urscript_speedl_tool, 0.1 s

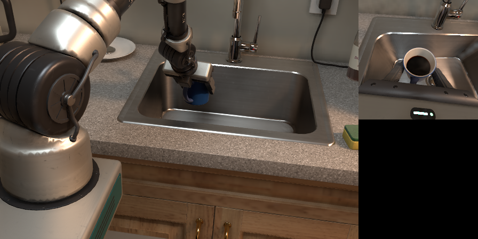R 76 619 1257, 25 70 67, 94 0 -35, 78. Camera 766, 2 50 86, 100 -3 0

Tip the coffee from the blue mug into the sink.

speedl(in_tool([0.000, 0.000, 0.000, 0.00, 0.00, 0.00]), a=5)
rq_move(119)
